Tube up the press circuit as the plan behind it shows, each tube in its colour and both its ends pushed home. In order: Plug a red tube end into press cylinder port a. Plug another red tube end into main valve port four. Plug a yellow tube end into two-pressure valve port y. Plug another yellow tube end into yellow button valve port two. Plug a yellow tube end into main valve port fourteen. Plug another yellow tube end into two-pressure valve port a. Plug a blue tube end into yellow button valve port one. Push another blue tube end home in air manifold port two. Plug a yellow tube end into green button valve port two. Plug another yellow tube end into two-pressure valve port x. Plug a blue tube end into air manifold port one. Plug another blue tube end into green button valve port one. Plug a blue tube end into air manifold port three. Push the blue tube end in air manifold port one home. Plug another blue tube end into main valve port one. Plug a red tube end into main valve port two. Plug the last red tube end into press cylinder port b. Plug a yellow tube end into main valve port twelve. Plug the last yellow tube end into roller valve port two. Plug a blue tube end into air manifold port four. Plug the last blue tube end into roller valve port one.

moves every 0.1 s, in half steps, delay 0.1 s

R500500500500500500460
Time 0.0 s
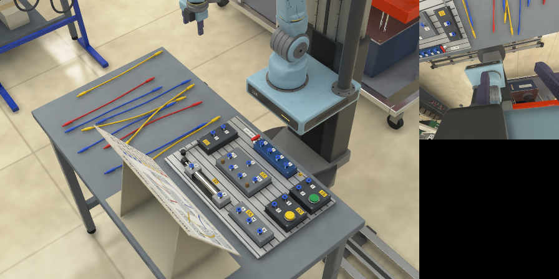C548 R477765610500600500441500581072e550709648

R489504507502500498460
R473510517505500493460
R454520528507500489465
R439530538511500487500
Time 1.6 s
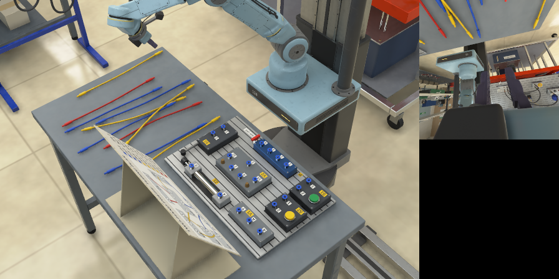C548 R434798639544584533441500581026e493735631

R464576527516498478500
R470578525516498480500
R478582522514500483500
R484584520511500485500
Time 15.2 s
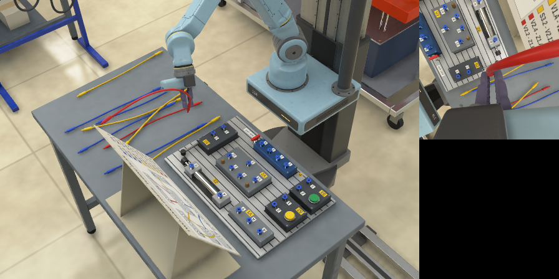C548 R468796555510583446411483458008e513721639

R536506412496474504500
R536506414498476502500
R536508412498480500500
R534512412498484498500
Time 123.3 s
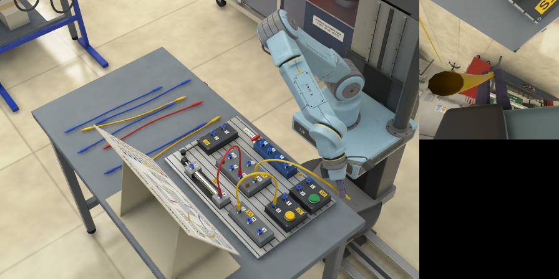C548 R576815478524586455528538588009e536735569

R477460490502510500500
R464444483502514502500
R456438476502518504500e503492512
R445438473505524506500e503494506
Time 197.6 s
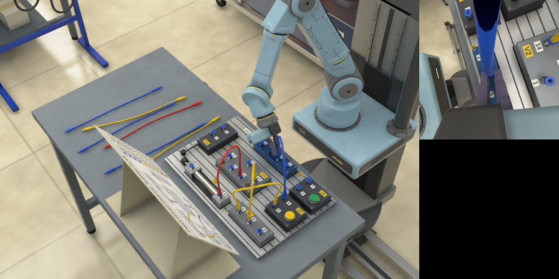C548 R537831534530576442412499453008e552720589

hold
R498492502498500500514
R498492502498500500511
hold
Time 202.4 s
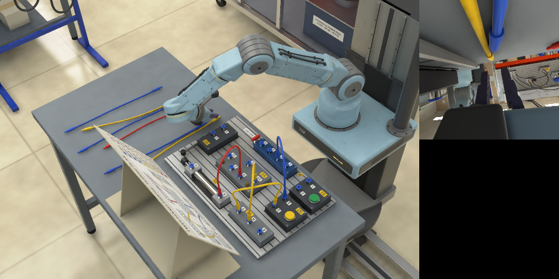C548 R487840590560564548437500578020e519754566

hold
R500506502
R500514502
R500522502
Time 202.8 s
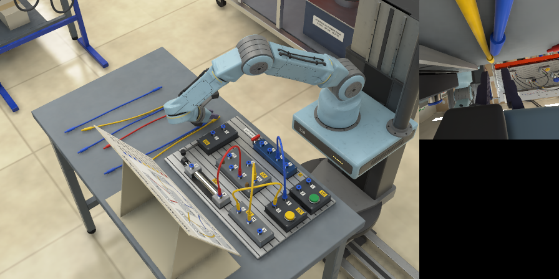C548 R487841590560564548437500578020e519754566

R498524500
R498520502
R498514502
R500508500
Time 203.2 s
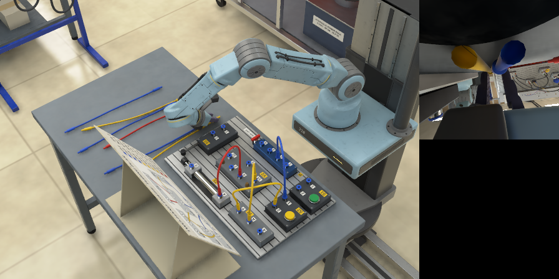C548 R487846591560564548437500578020e517757566

hold
hold
R500500500500500500480
hold
hold
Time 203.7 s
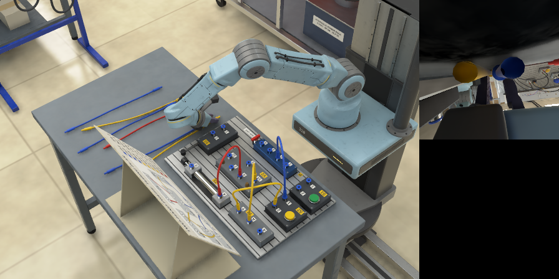C548 R487846591560564548437500578018e516758566

hold
hold
hold
hold
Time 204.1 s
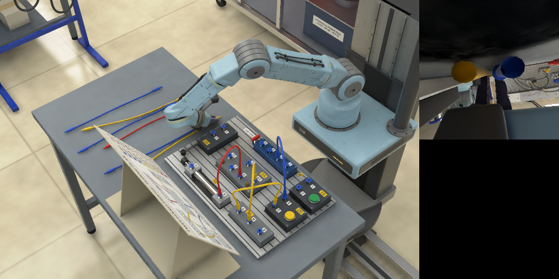C548 R487846591560564548437500578009e516758566

hold
R498484498497500506500
R496464496491500513500
R492440497486500519500
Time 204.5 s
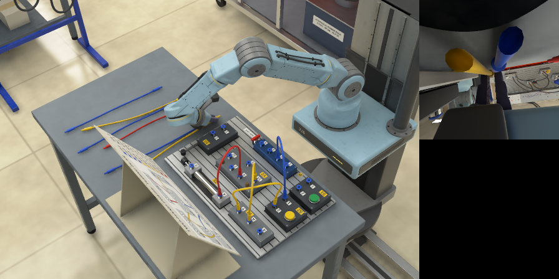C548 R486844590558567547437500578008e517756566

R488428497482498522500
R486416497482498522500
R486412495486498521500
R484414498488498519500
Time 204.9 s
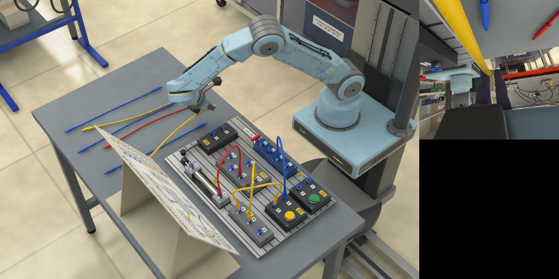C548 R484827590545581538436499577008e527742572

R482412500490496519500
R480412500492494519500
R484412498492494519500
R488414501494492521500
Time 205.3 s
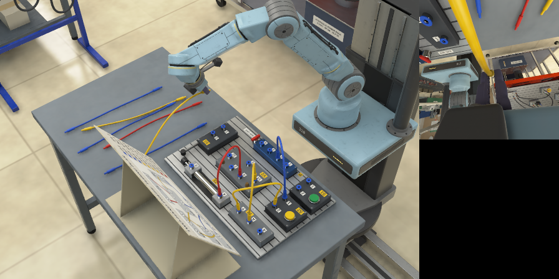C548 R479805589529590533433495574008e540729578

R493418507496488524500
R499428508498486526500
R503436508501486528500
R501440508503486528500
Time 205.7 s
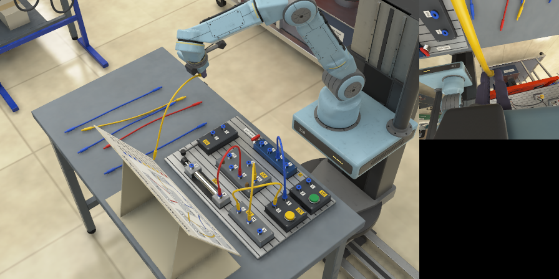C548 R479791591511594533429484569008e550722581

R499446508505486528500
R499450508503486528500
R503452510503486528500
R505454508499488528500
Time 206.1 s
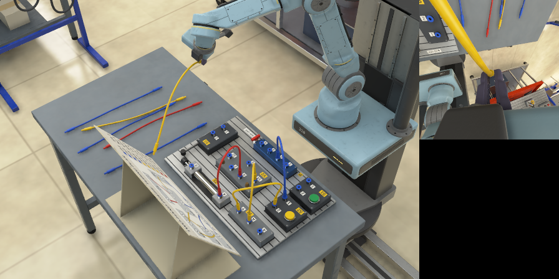C548 R479779592487593535427467560008e563715585

R508454503495488529500
R515456493488492527500
R524460482482496524500
R533464469478498520500
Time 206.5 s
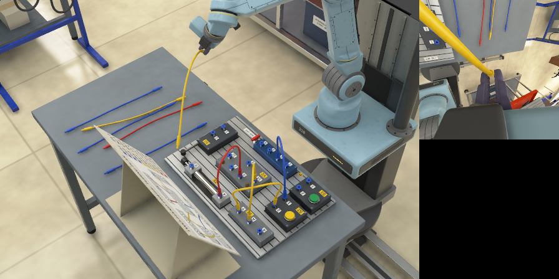C548 R481769592465590528432455558008e577711591

R540470458476500518500
R544482452473504515500
R546494450471506511500
R547500441471506509500
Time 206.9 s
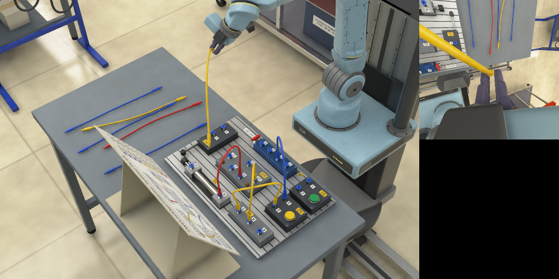C548 R490763583454588512438459567008e591709597

R552502435471506507500
R558504428470508503500
R557504426472510503500
R555504425476510502500
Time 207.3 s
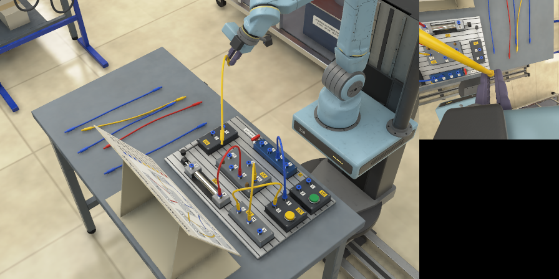C548 R502764568450586495444472578008e601709602

R555502427480508502500
R555504427484508501500
R554504429488510503500
R553508427492510503500
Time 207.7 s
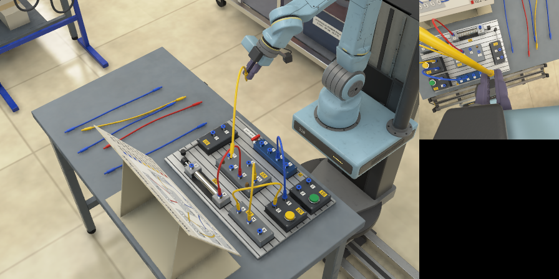C548 R514765551447584487451482585008e607710604

R553508427494510503500
R555510427494510503500
R556514429494510503500
R554516431494510503500
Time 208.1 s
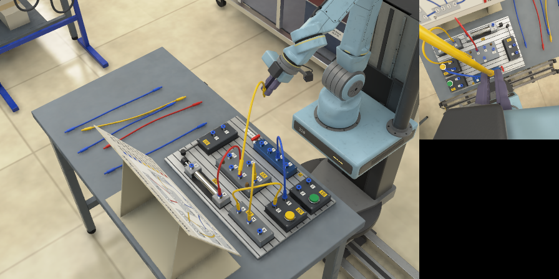C548 R526767535444582487458485590008e609710602

R552516429494512503500
R552516429494510501500
R554518429494510501500
R550518435494510503500
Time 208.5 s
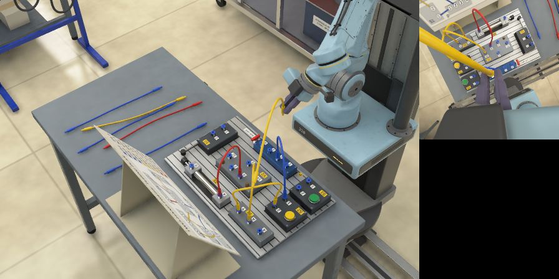C548 R540771518442581489467489594008e603709595

R545516442496508502500
R536512454496506502500
R523510470
R513504485498502500500
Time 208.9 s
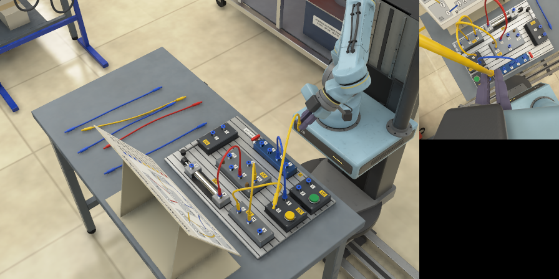C548 R547773508440579490472490595008e597709590

hold
hold
hold
hold
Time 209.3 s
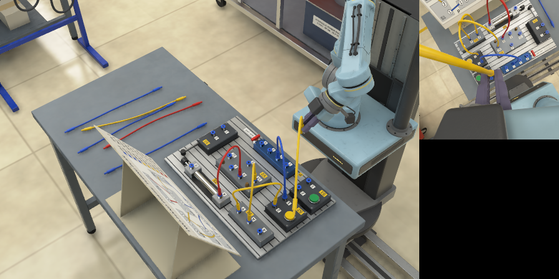C548 R548774507440579490472491596008e595709588

hold
hold
hold
hold
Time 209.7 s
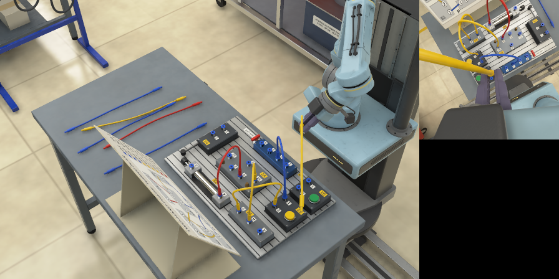C548 R548774507440579490472491596008e595709588

R503520494
R507540489498500500500
R511562485496500500500
R513574485496500500500
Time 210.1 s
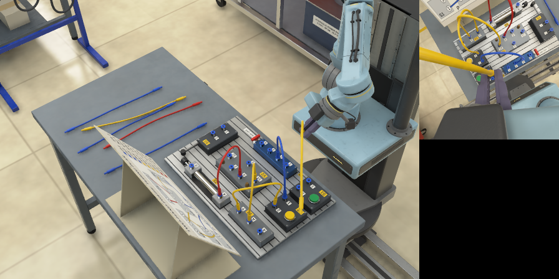C548 R549780505440579489472492596008e593710586

R509582485496500500500
R505582489494500501500
R501584494494500501500
R498584496494500501500
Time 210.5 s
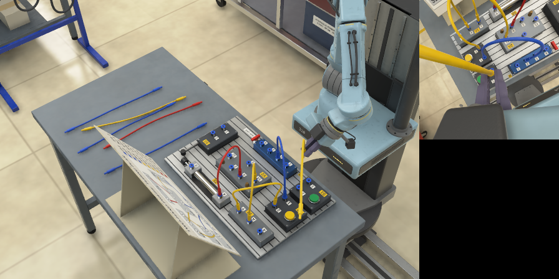C548 R551798503439578487473495596008e585711578

R496584498494500501500
R498580498494498501500
R500574498496500500500
R502570498496500500500
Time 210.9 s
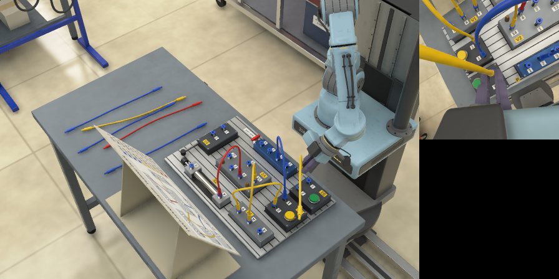C548 R550816502439577483472499596008e577716567

R500554500
R498538500
R500520500
R500506500
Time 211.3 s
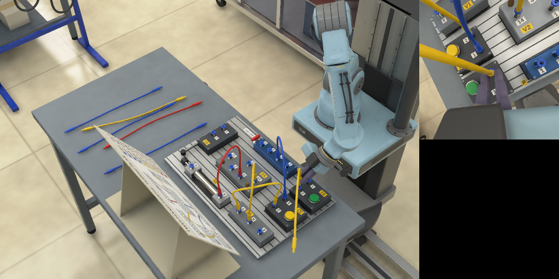C548 R550827502439577482472500596008e571721557

hold
hold
hold
hold
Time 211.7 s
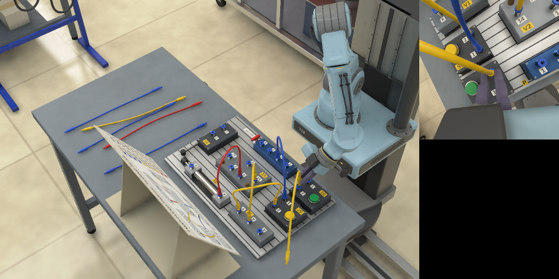C548 R550827502439577482472500596008e571721557

hold
hold
hold
hold
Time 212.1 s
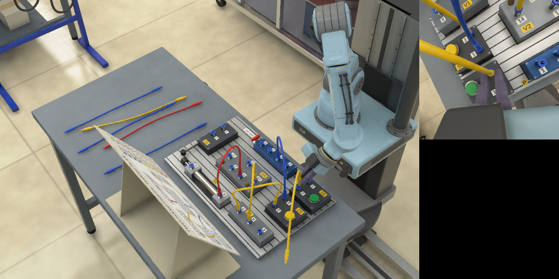C548 R550827502439577482472500596008e571721557

hold
hold
hold
hold
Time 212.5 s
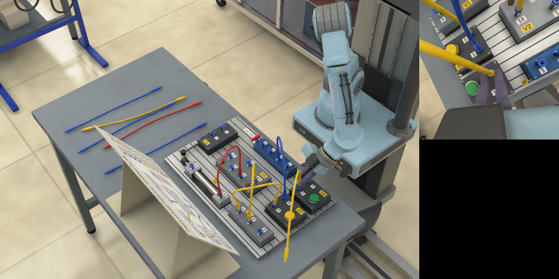C548 R550827502439577482472500596008e571721557

hold
hold
hold
hold
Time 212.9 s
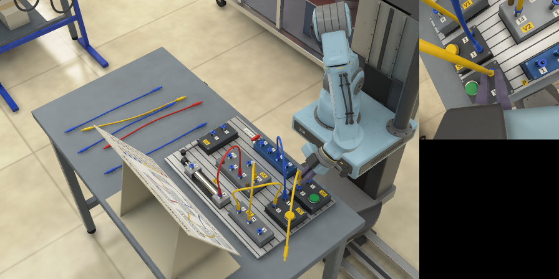C548 R550827502439577482472500596008e571721557

hold
hold
hold
hold
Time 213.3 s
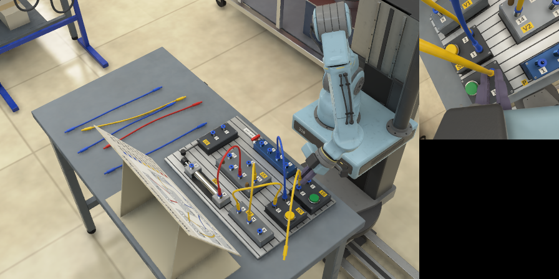C548 R550827502439577482472500596008e571721557

hold
hold
hold
hold
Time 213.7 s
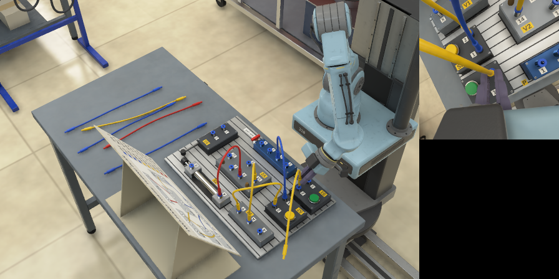C548 R550827502439577482472500596008e571721557

hold
hold
hold
hold
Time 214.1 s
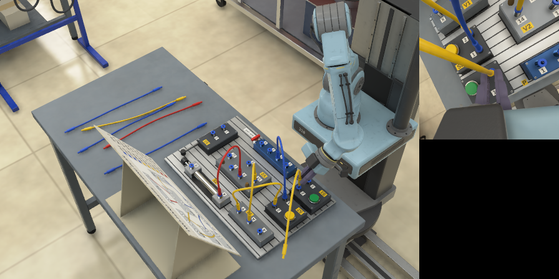C548 R550827502439577482472500596008e571721557

hold
hold
hold
hold
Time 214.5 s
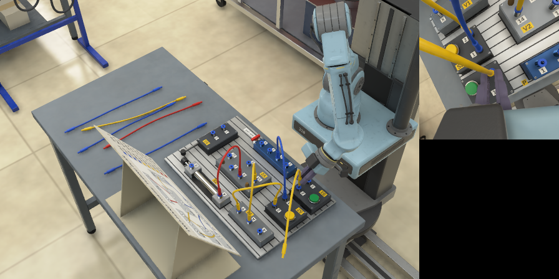C548 R550827502439577482472500596008e571721557

hold
hold
hold
hold
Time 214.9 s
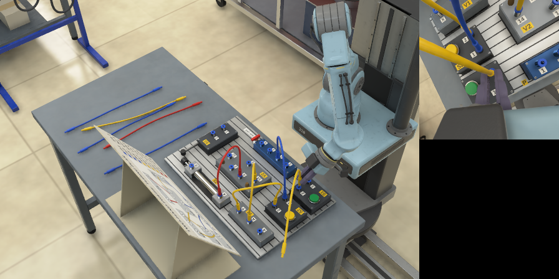C548 R550827502439577482472500596008e571721557

hold
hold
hold
hold
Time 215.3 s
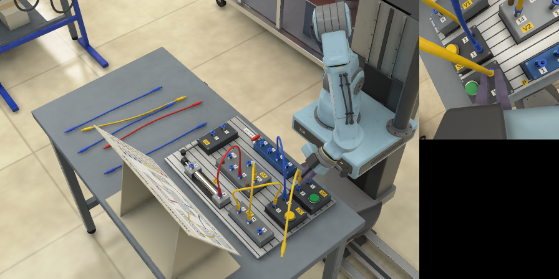C548 R550827502439577482472500596008e571721557

hold
hold
hold
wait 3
R498502498
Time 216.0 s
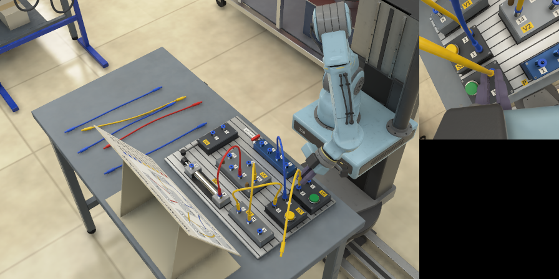C548 R550827502439577482472500596008e571721557

R498506496
hold
hold
R500500500
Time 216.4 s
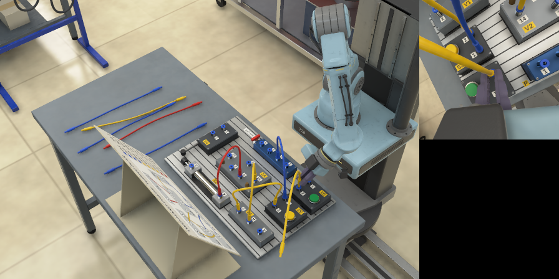C548 R550828501439577482472500596008e570722556

hold
hold
R500502500
R500504500
R498508500
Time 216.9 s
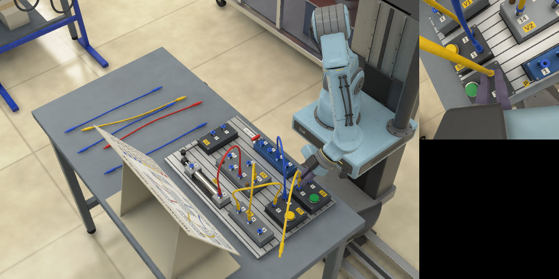C548 R549828501439577482472500596008e570722556

R498508500
hold
hold
R500510500
R500516498
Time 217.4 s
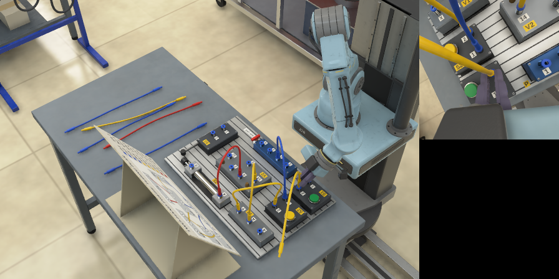C548 R549829501439577482472500596008e570722555

R500520498
R498522498
R498524498
R498518498
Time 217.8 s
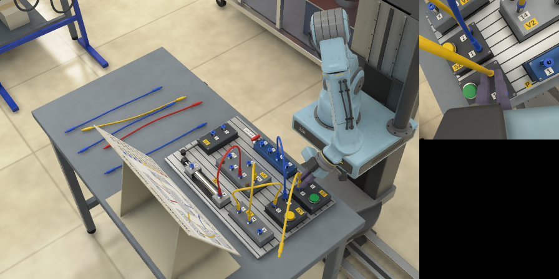C548 R549831501438576482472500596009e569724552

hold
R498520498
hold
hold
R498510500
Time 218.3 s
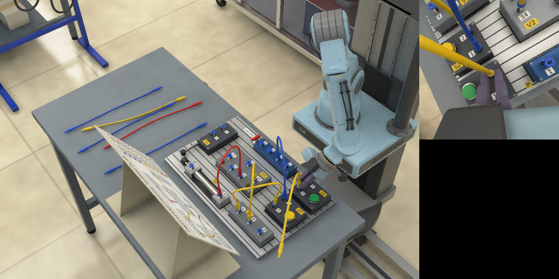C548 R550831501437576482473500596009e569724552

R500502500
R500496500
R500492500
hold
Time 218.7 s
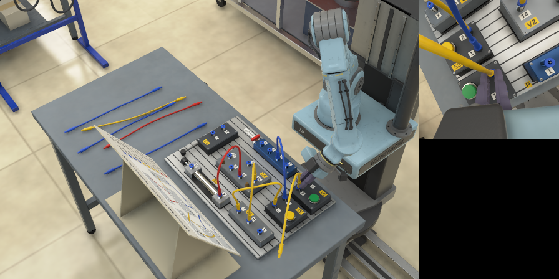C548 R549831501439577482472500596008e569723554

hold
hold
hold
hold
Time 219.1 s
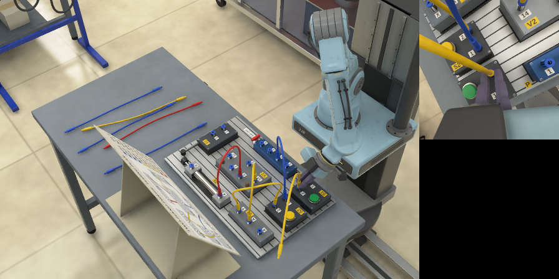C548 R549831501439578482472500596008e569723554

hold
hold
hold
hold
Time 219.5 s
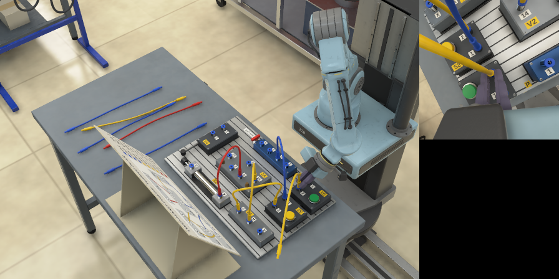C548 R549831501440578482472500596009e569723554

hold
hold
hold
hold
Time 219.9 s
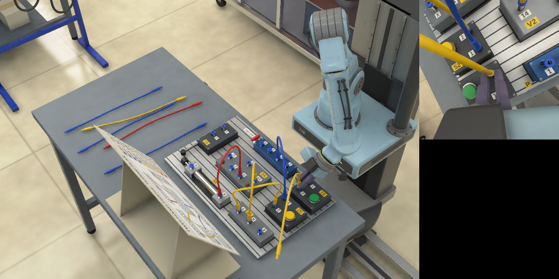C548 R549831501440578482472500596009e569723554

hold
hold
hold
hold
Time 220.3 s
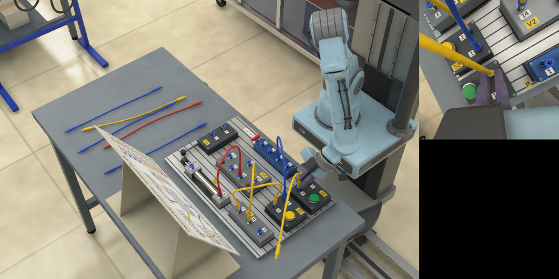C548 R549831501439578482472500596009e569723554

hold
hold
hold
hold
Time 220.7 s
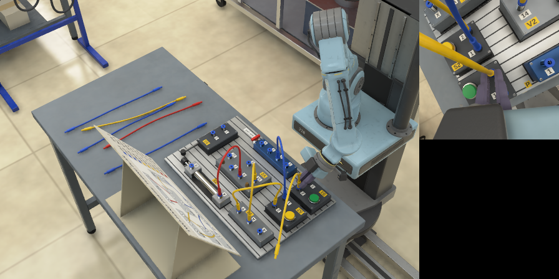C548 R549831501439578482472500596009e569723554

hold
hold
hold
hold
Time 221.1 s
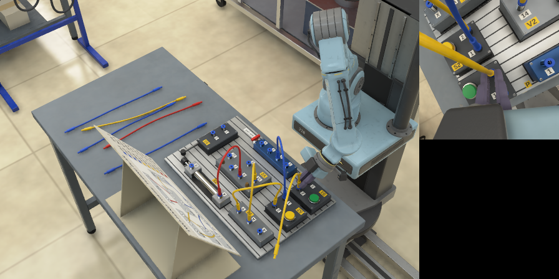C548 R549831501439578482472500596009e569723554

hold
R500492500498500502514
R500492500498500502511
R502496502500500502500
hold
